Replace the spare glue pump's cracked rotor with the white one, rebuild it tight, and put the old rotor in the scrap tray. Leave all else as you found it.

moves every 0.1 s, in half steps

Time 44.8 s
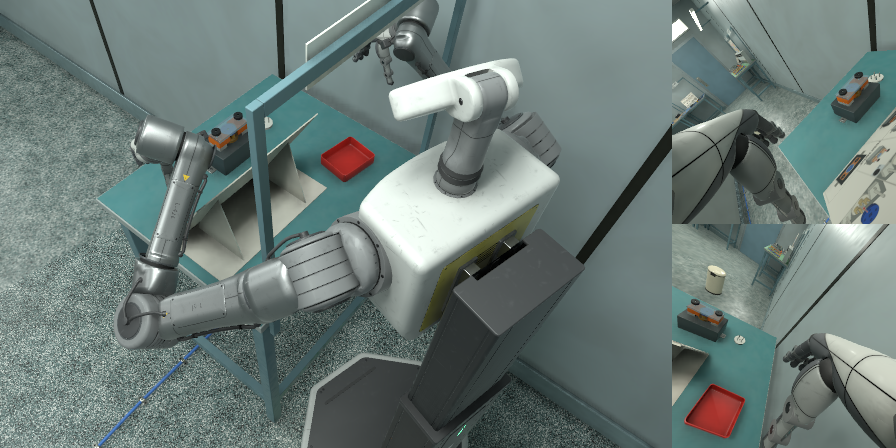C554 R536722542500600500440500580104t509490633i525612635m507613635r489613631e606739508 L415736458500600500560500420104t509510633i525388635m506387635r489387631e427737366

R501498498 L501498498
hold
Lr499511501
Lr499545493
Li501500500r500563468
Lr501552444
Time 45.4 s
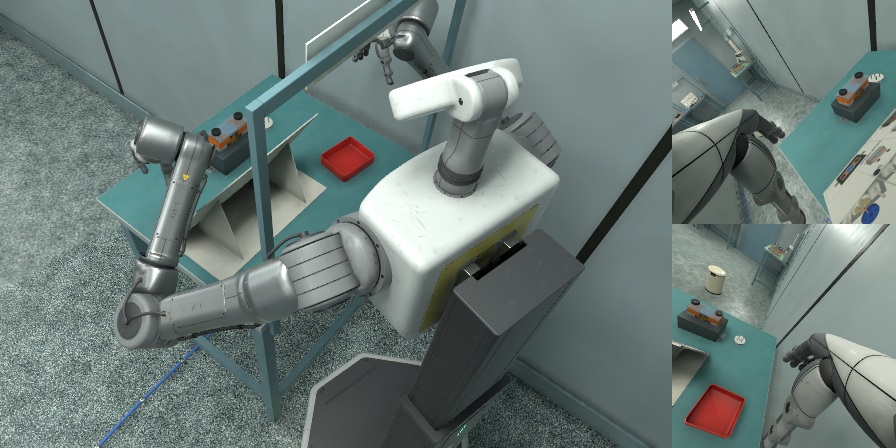C554 R536722542500600500440500580104t509490633i525612635m507613635r489613631e606739508 L415736458500600500560500420104t509510633i525388635m506387635r487420629e427737366

Lr502523451
hold
Lr500499492
Lt500498501i500501500
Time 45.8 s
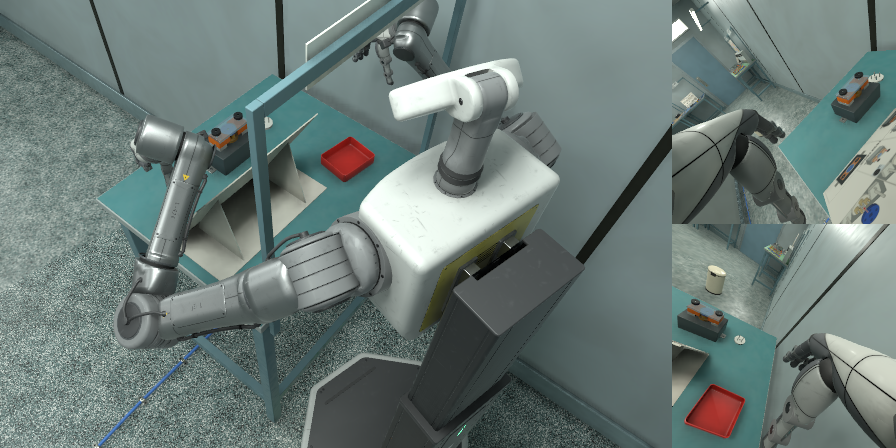C554 R536722542500600500440500580104t509490633i525612635m507613635r489613631e606739508 L415736458500600500560500420104t509510633i526388635m506387635r489457572e427737366

R488498493500496509500e509498500 L487480495500512500500t501494501i500504501m500504500r500500499
R466496488498492520500e521494503 L465450490500530500500t501491501i500507501m500507500
R451494485497490526500e526492503 L449430486500542500500t502490500i500510500m500510500
R447492485495490529500e510506494 L442424484502546501500i500510500m500510500
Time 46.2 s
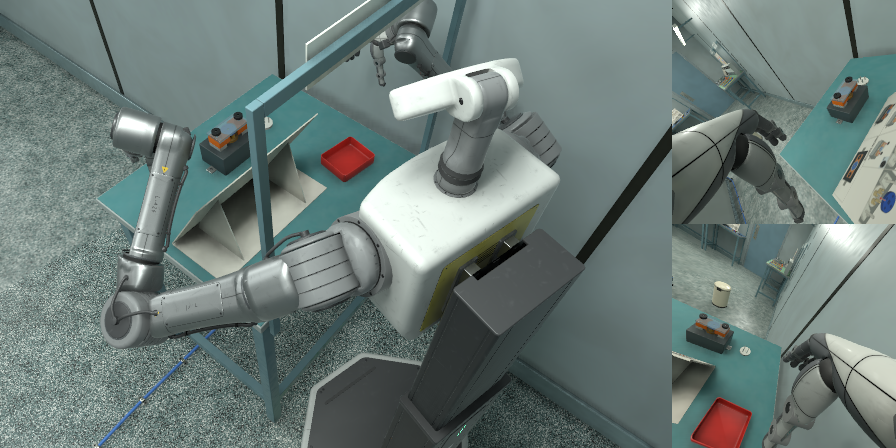C554 R529722541489599499436494577104t509490633i525612635m506613635r489613631e609737509 L408727457500600499544499410090t510501635i526396636m506395635r489457571e422729363

R450490484496490532500e491522484 L441426486503546499500i500509499m500511500
R451488485496490532500 L443424487503546499500t500498499i500509500m500511500
R453486486496492532500 L446424486500546500500t501495500i500510500m500511500
R457484488496492532500 L446424486500546500500t501491500i500511500m500510500
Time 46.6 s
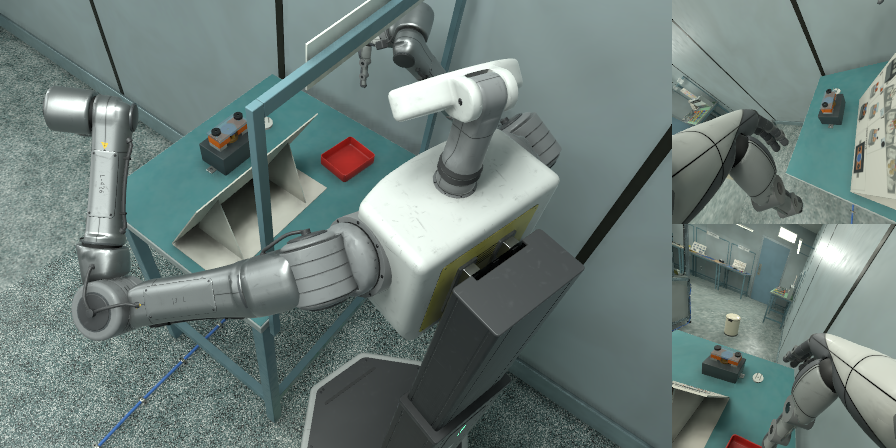C554 R517719538468594495434482573104t509490633i525612635m507613635r489613631e606743505 L395712454500600499511499401071t511496634i526409636m506409635r489457571e415715363

R461482488498494533500 L444426485502544501500t502490500i500511500m500510500
R464480487498496533500 L446426486502544501500t502489500i500505500m500505500
R466478488498496533500 L460444490502534501500t502489500i500505500m500505500
R469478490496496532500 L482472495t500495500i500504500e492466514
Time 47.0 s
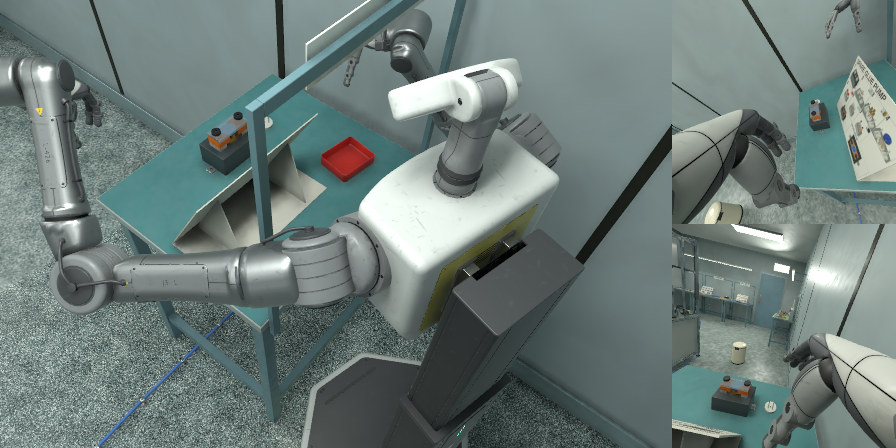C554 R507715535447584491437467570104t509490633i525612635m506613635r489613631e602749499 L384698452500600501480501402048t513482634i526419636m506418635r489457571e410701368

R474476493496498532500 L499492497500502500500t501478496i499515498m500514497r500499498
R476476494496500532500 Lt500500501i500501500m500502500r501500500
R484482496498500524500 Lt500501500r500500501
R494492499 Lt499507501
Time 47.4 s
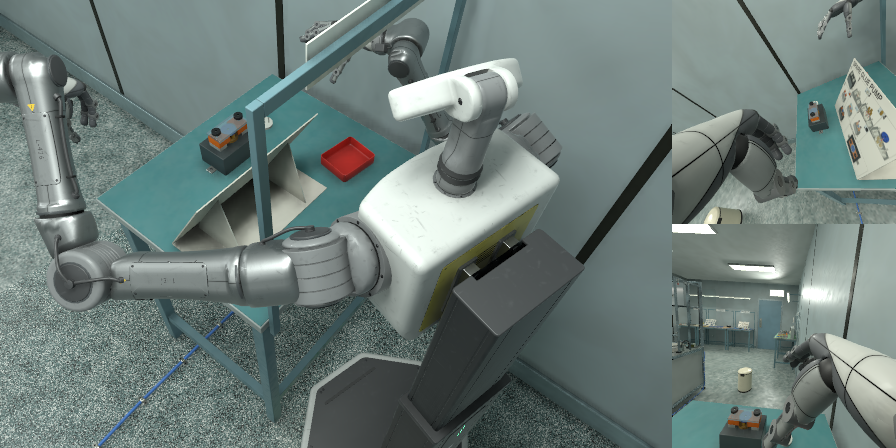C554 R501710534431571489444456570104t509490633i525612635m507613635r489613631e597755493 L384697452500600501479501402036t514476634i526424635m506423635r489457571e410699368

R503498499500500504500
hold
hold
R503498499
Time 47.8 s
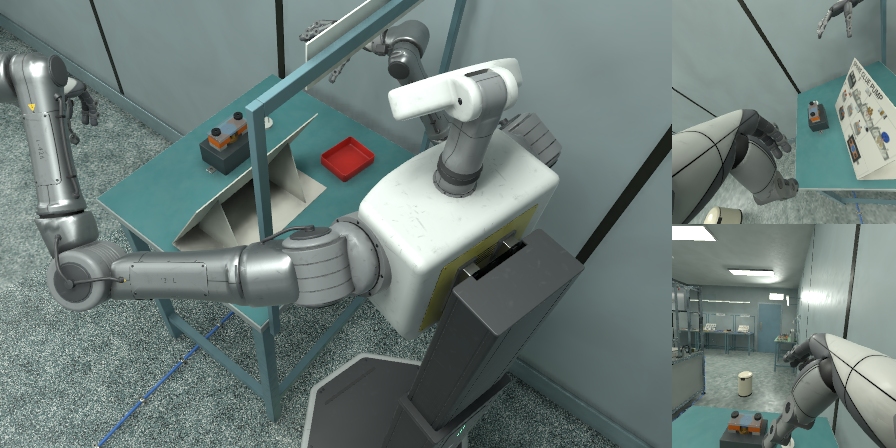C554 R501710534429570489445455570104t509490633i525612635m507613635r489613631e597755492 L384697452500600501479501402039t514477634i526422635m506422635r489456572e410700368

hold
R504496497 L505496498
hold
R503498499
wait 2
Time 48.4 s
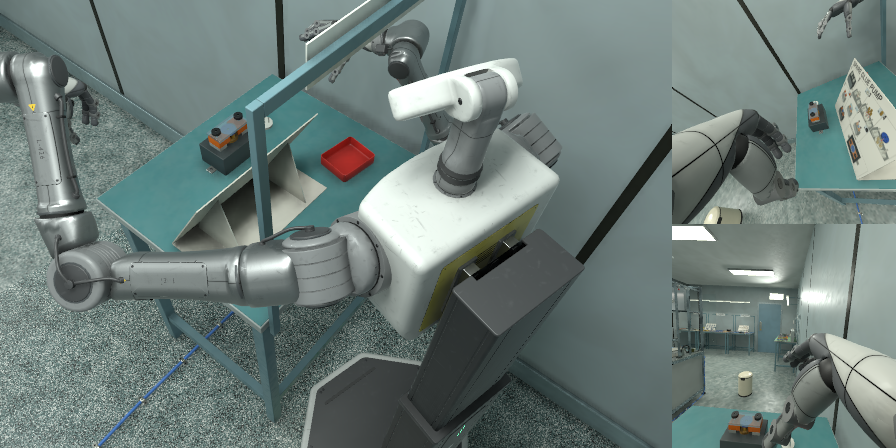C554 R501710534429570489445455570104t509490633i525612635m507613635r489613631e597755492 L384697452500600501479501402039t514477634i526422635m506422635r489456572e410700368

B500501500
B497506499
B493516497
B489527494
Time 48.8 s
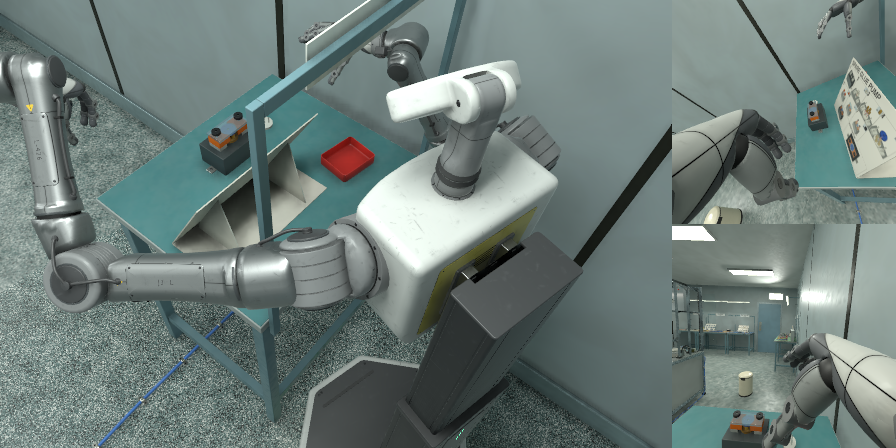C554 R500710533429570489445455571104t509490633i525612635m506613635r489613631e596755489 L383697451500600500479500402039t514477634i526422635m506422635r489456572e408700366

R498494487 B485537493
B482545492
B479552490
B477558488
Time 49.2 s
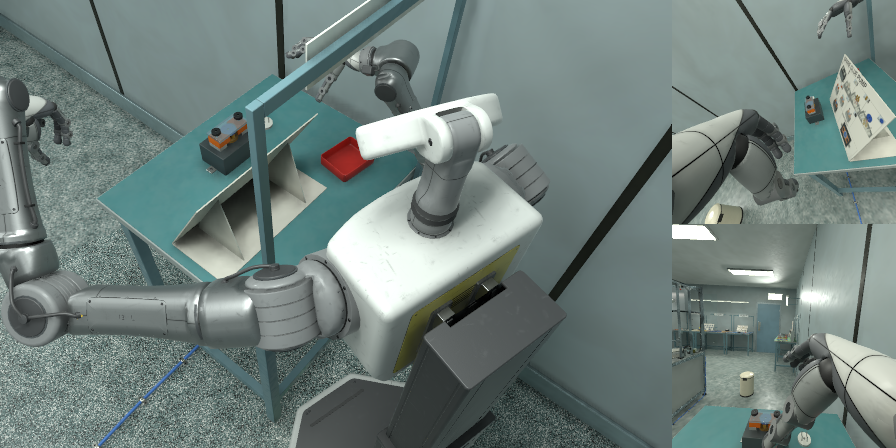C554 R492710513429570491447455572104t509490633i525612635m507613635r489613631e588755471 L373697435500600500476500403039t514477634i526422635m506422635r489456572e398700352

B476561488
B475562488
B475562488
B476559489
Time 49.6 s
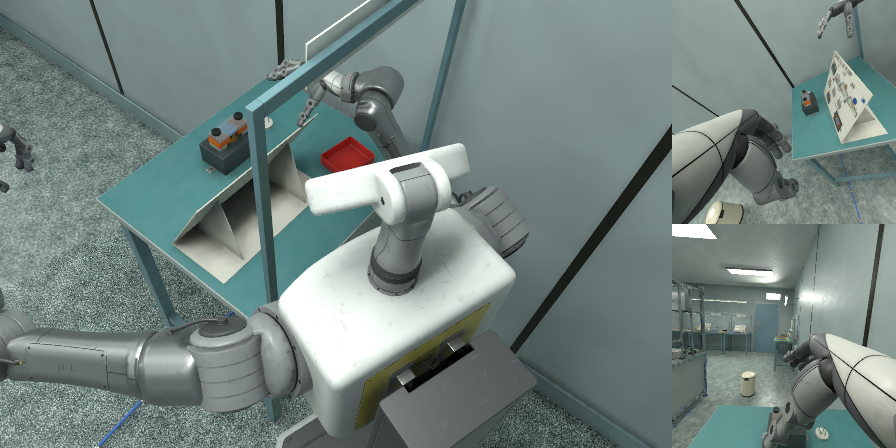C554 R482709491429570494450455574104t509490633i525612635m507613635r489613631e577755446 L360697418500600501472501404039t514477634i526422635m506422635r489456572e382700335

B478554490
B481548491
B484540492
B488530494
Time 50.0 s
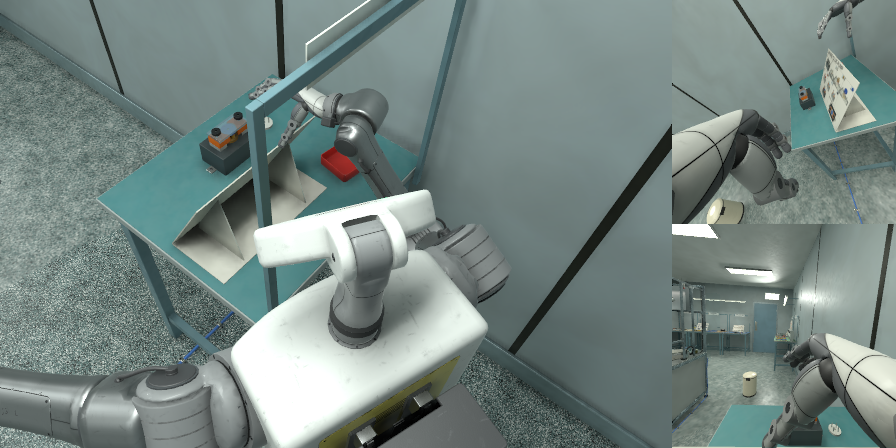C554 R474709476429570496452455575104t509490633i525612635m507613635r489613631e567755427 L349697405501600501470501405039t514477634i526422635m506422635r489456572e369699321

B492519496
B496509498
B500504496
B502507490
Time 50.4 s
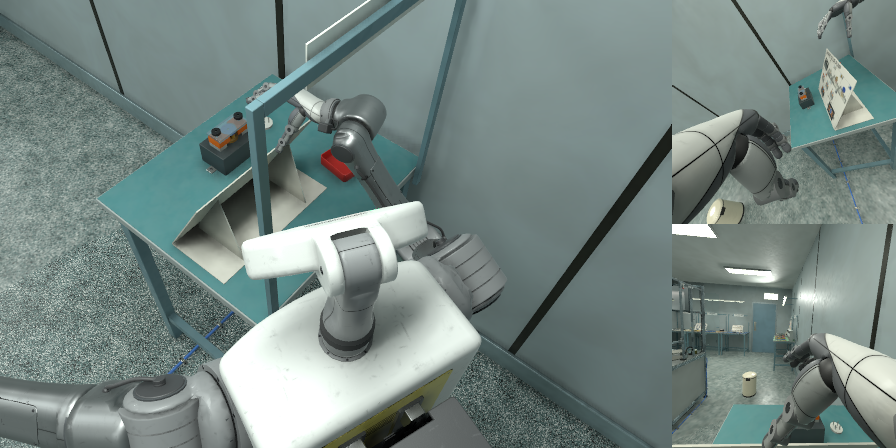C554 R474710474429570497453455576104t509490633i525612635m507613635r489613631e565755422 L349697405500600501469501405039t514477634i526422635m506422635r489456572e366699318

B504514481
B506520473
B508526465
B509532458
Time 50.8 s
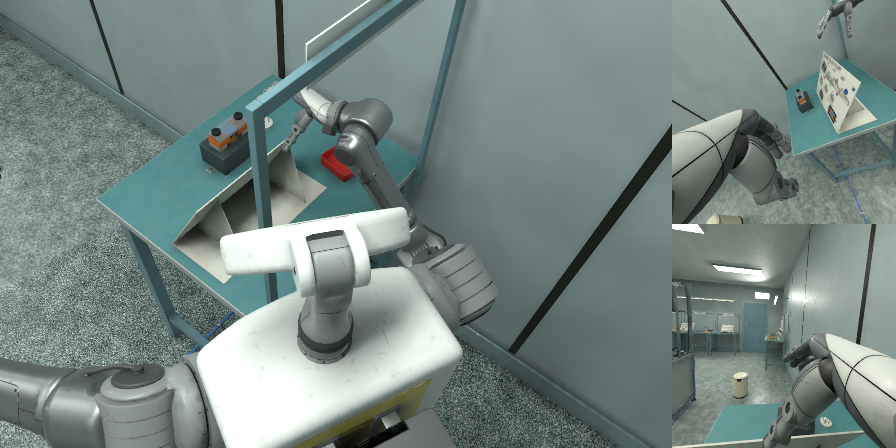C554 R478709474429570503460455580104t509490633i525612635m507613635r489613631e564755416 L347697417500600501461501408039t514477634i526422635m506422635r489456572e358700327

B511537450
B512542443
B514546437
B516550432
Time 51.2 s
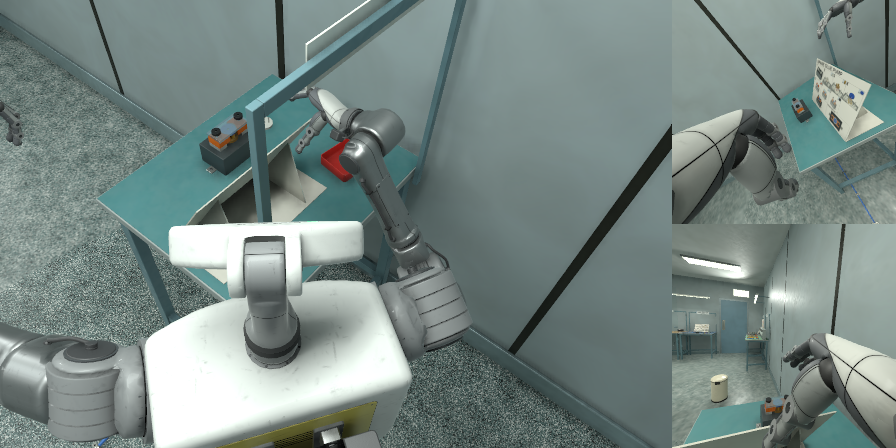C554 R488709475430570515474455586104t509490633i525612635m507613635r489613631e563755403 L349697441500600500445501416039t514477634i526422635m506422635r489456572e345700350

B517553428
B518557423
B519559420
B520561418
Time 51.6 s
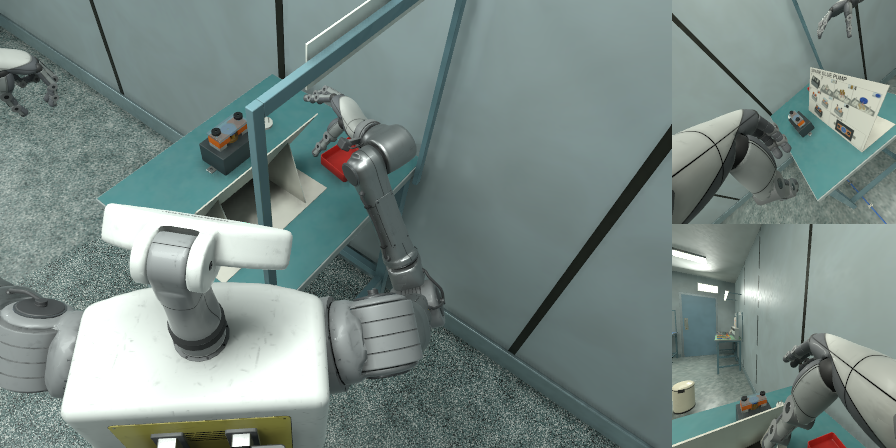C554 R500709474436570531494455589104t509490633i525612635m507613635r489613631e557755387 L357697472501600500427501431039t514477634i526422635m506422635r489456572e333699384

B520561416
B520561416
B520562416
B520561417
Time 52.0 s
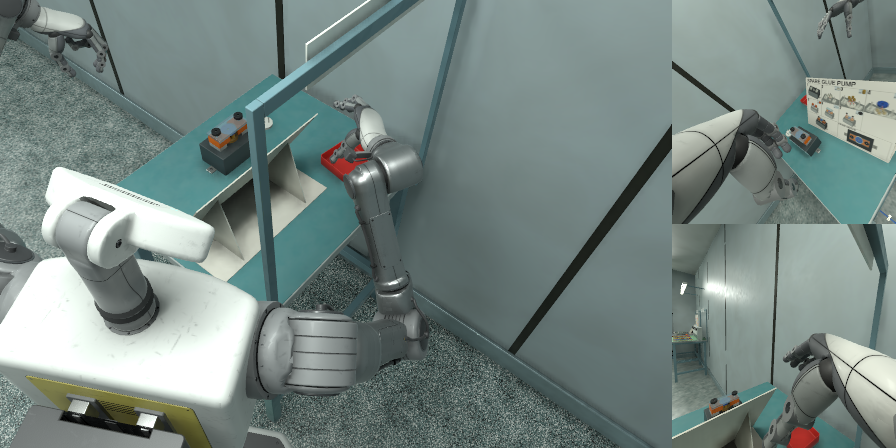C554 R512710470444570544514455588104t509490633i525612635m507613635r489613631e547755371 L372697499501600500414500449039t514477634i526422635m506422635r489456572e329699423

B520560418
L502498496 B519557422
B518555425
B516552430
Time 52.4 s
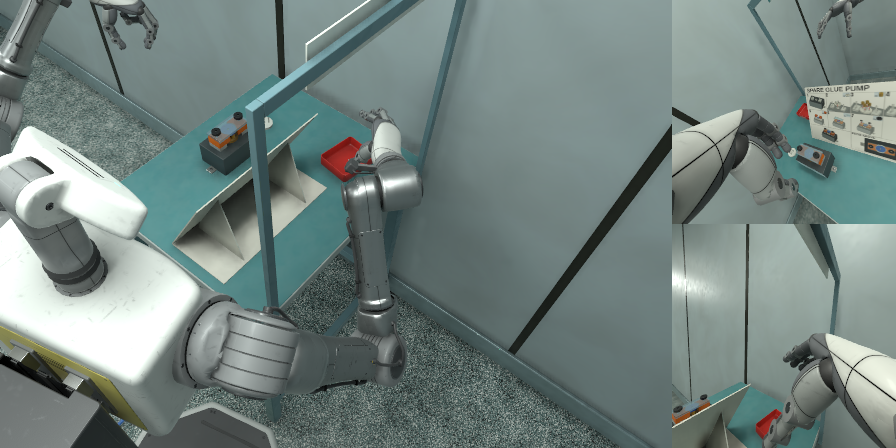C554 R524710462457570557536455582104t509490633i525612635m507613635r489613631e534755358 L397697526501600500404500473039t514477634i526422635m506422635r489456572e334699460

B515548435
B514544440
B512539447
B510534454
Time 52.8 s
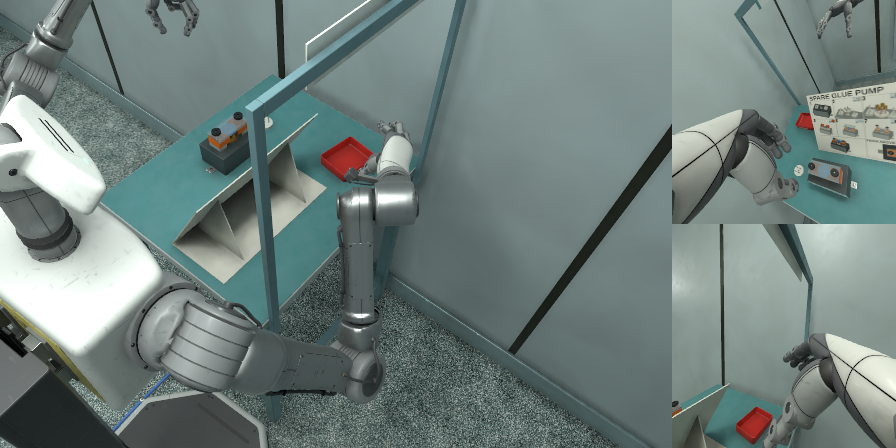C554 R531710455468570564550455574104t509490633i525612635m507613635r489613631e522755351 L416697541500600500401500489039t514477634i526422635m506422635r489456572e344699487

B508529461
B506524468
B504517477
B503511485
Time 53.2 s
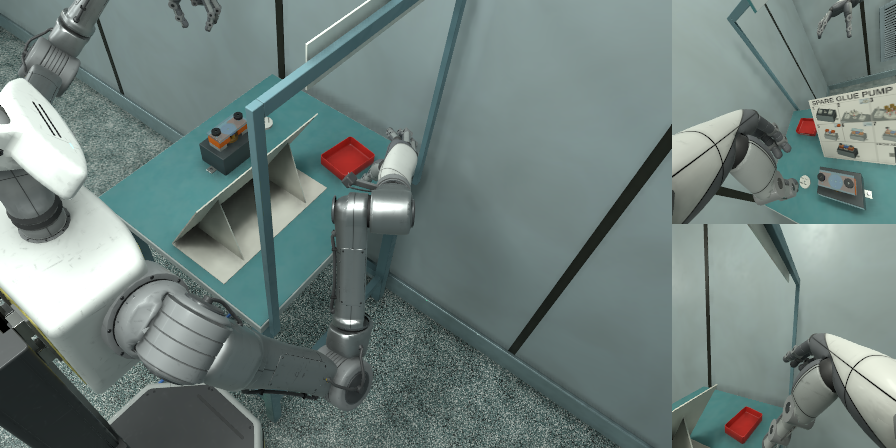C554 R533710451473570566556455570104t509490633i525612635m507613635r489613631e515755347 L427697546501600500400501498039t514477634i526422635m506422635r489456572e351699500

hold
hold
hold
hold
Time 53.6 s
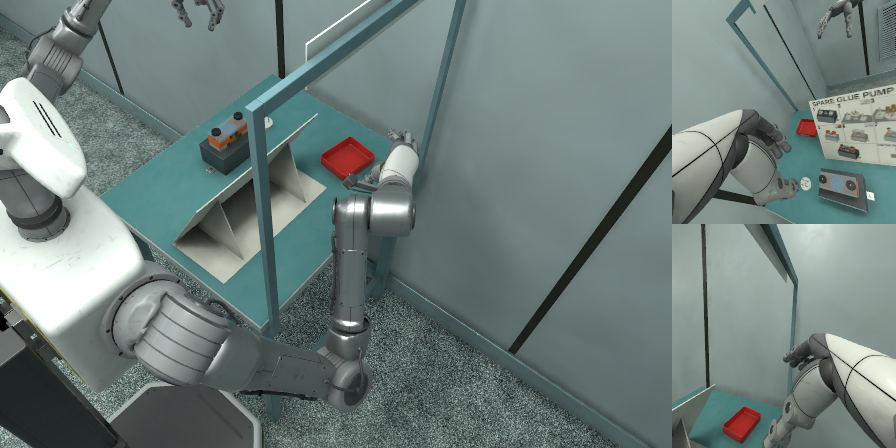C554 R534710450474570566556455569104t509490633i525612635m507613635r489613631e514755347 L428697546500600500400500499039t514477634i526422635m506422635r489456572e352700502

hold
hold
hold
hold
hold
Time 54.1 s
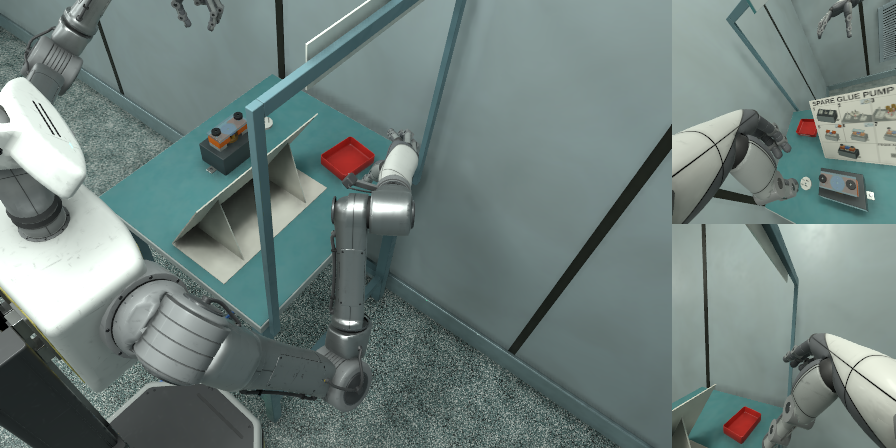C554 R534710451474570566556455569104t509490633i525612635m507613635r489613631e514755347 L427697546501600500400501499039t514477634i526422635m506422635r489456572e352700502

R500500496 L500500496
R499508497e501508503 L499506497e506508501
R499518497e501518503 L499516497e506518501
R499528497e503530504 L500526496e506530501
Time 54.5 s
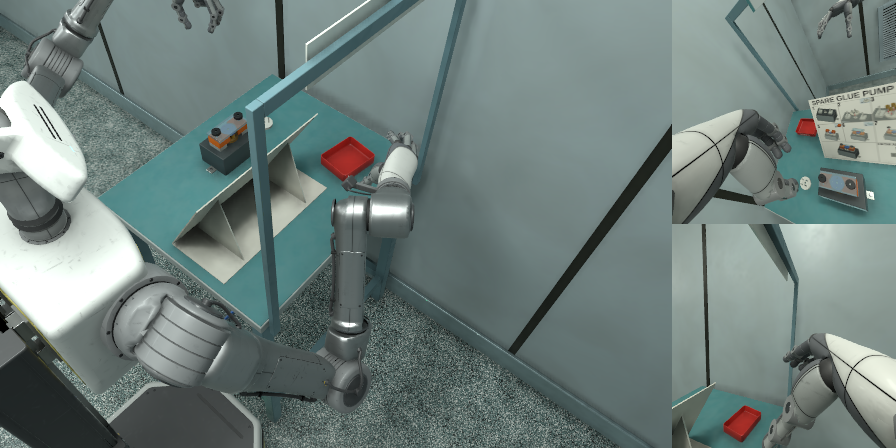C554 R534712451474570566556455569104t509490633i525612635m507613635r489613631e514757347 L427699546501600500400501499039t514477634i526422635m506422635r489456572e352702502

R501536498e503538504 L500536496e506538501
R502546496e499544502 L499546497e504546500
R500552496e495548497 L499552497e503550499
R499550497e495548497 L500550496e503548499
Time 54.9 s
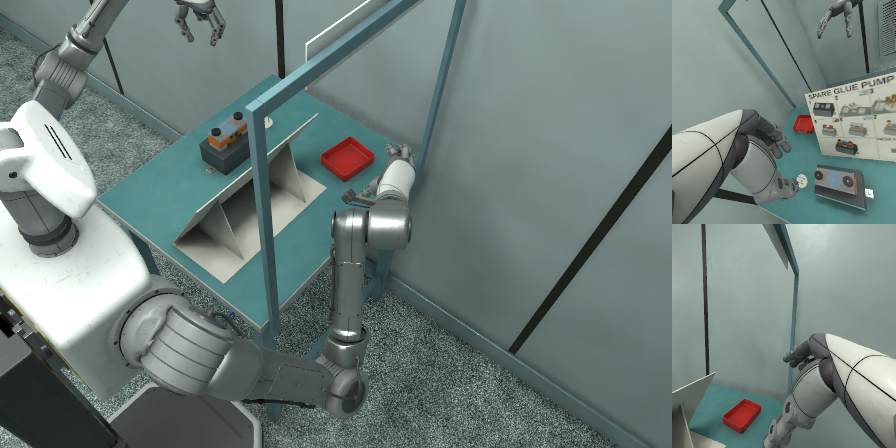C554 R534720451474570566556455570104t509490633i525612635m507613635r489613631e514767347 L427708546500600500400500499039t514477634i526422635m506422635r489456572e351711502

R499544497e497544501 L500542496e504544500
R499542497e499542502 L500540496e506542501
R500538496e501540503 L500538496e506540501
R500538496e501540503 L499538497e506540501
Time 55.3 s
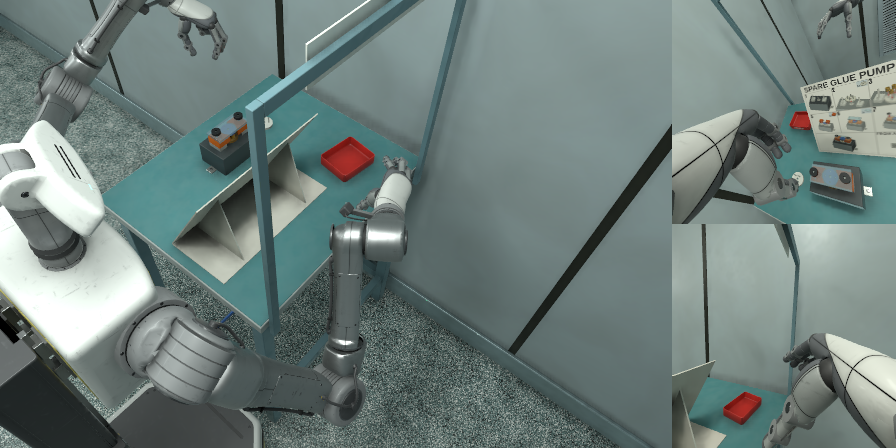C554 R534731451474570566556455569104t509490633i525612635m507613635r489613631e513776347 L428719546501600500400501499039t514477634i526422635m506422635r489456572e351721502

R499538497e503540504 L499536497e506538501
R499540497e501542503 L499538497e506540501
R499538497e503540504 L499538497e506540501
R499540497e501540503 L502540496e506542501
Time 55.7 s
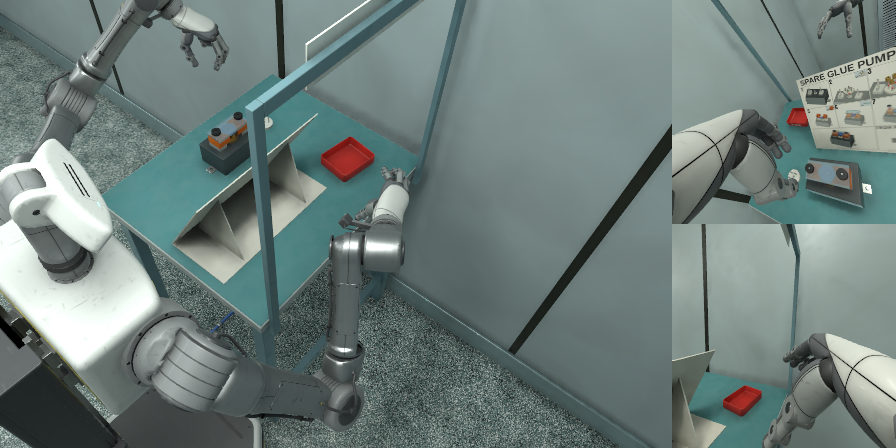C554 R534740451474570566556455569104t509490633i525612635m507613635r489613631e513785347 L427728546501600500400501499039t514477634i526422635m506422635r489456572e351729502

R501540498e501540503 L502540496e506542501
R502542496e499542502 L500540496e504542500
R500540496e501542503 L499540497e504542500
R499542497e501542503 L499540497e504542500
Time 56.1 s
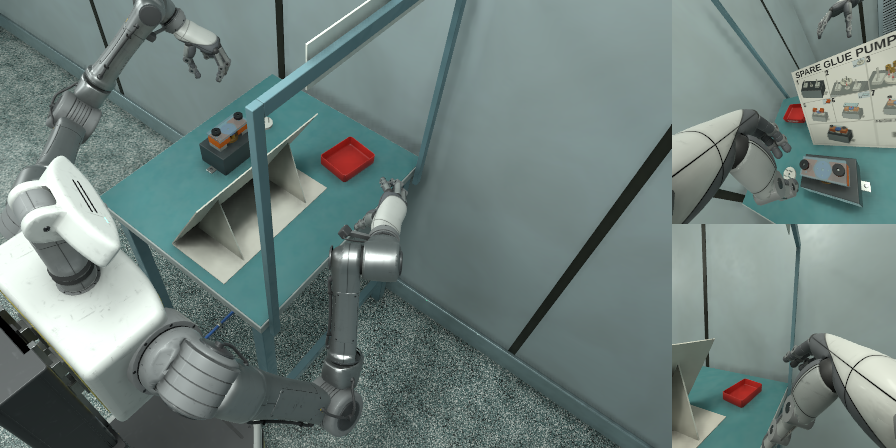C554 R534748451474570566556455569104t509490633i525612635m507613635r489613631e513794347 L428736546501600500400501499039t514477634i526422635m506422635r489456572e351738502

R499542497e501542503 L499540497e506542501
R499540497e501542503 L500538496e506542501
R499538497e501540503 L500538496e506542501
R499538497e501540503 L500538496e504540500
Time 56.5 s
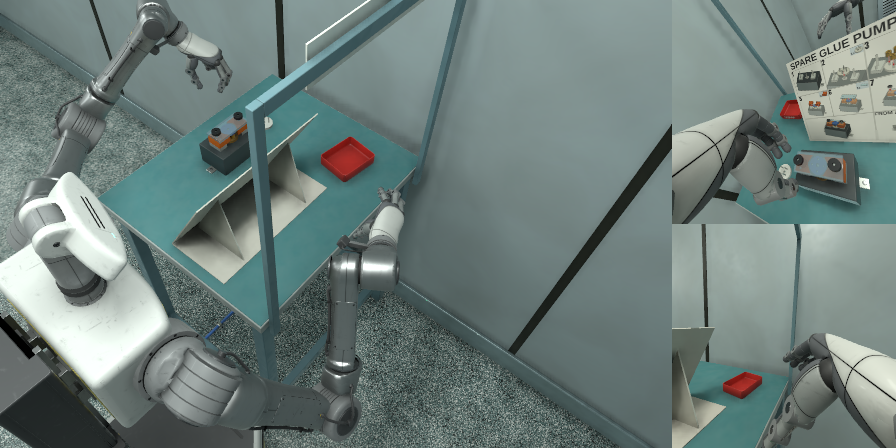C554 R534757451474570566556455569104t509490633i525612635m507613635r489613631e513803347 L428745546501600500400501499039t514477634i526422635m506422635r489456572e351748502

R501534498e503538504 L499534497e505536503
R501526498e508534507 L499524497e507532504
R500514496e506520506 L499514497e508520502
R500504496e503508504
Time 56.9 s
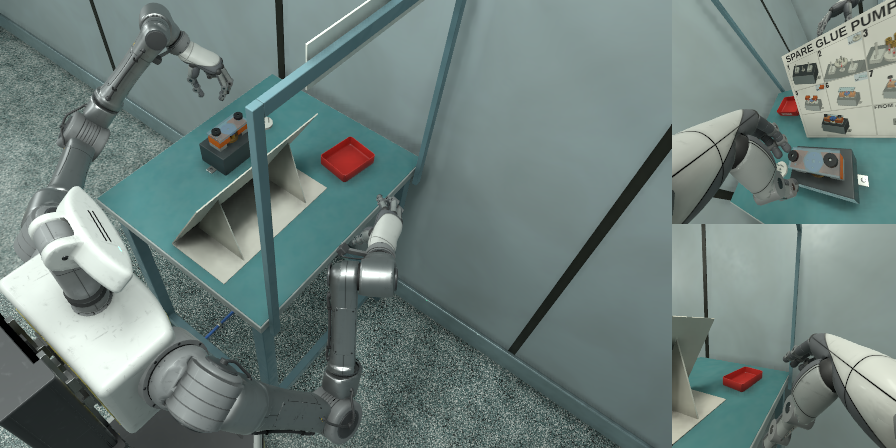C554 R534764451474570566556455569104t509490633i525612635m507613635r489613631e515810348 L428752546501600500400501499039t514477634i526422635m506422635r489456572e352754502

hold
hold
hold
L532506504
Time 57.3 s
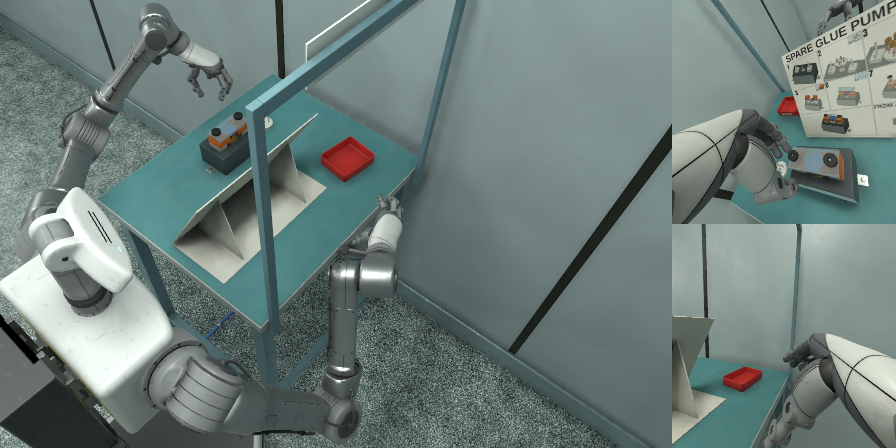C554 R534764450474570566556455569104t509490633i525612635m507613635r489613631e515810348 L427752546501600500400501499039t514477634i526422635m506422635r489456572e352754502

L563516510500498500500
L571530512
L561542509502498501500
L538550505
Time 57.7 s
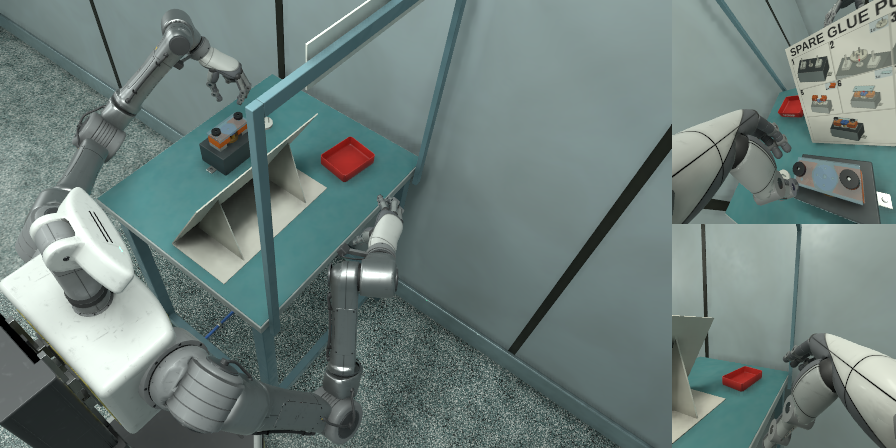C554 R534764451474570566556455569104t509490633i525612635m507613635r489613631e515810348 L441758549500600499400500498039t514477634i526422635m506422635r489456572e362756503

L520550502
L507532499
L501510498
hold
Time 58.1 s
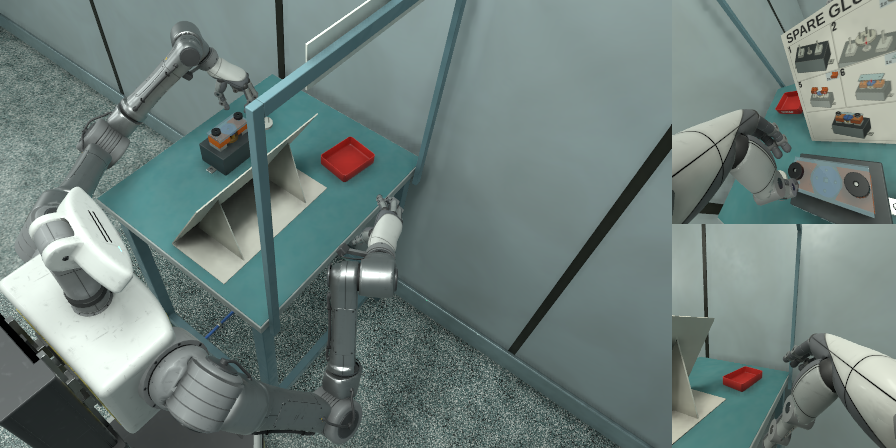C554 R534764451474570566556455569104t509490633i525612635m507613635r489613631e515810348 L443765549500600500400500497040t514477634i526422635m506422635r489456572e363760502

hold
hold
L496498498
L488498498500498500500 B501500497
L474498497500496500500 B502500492
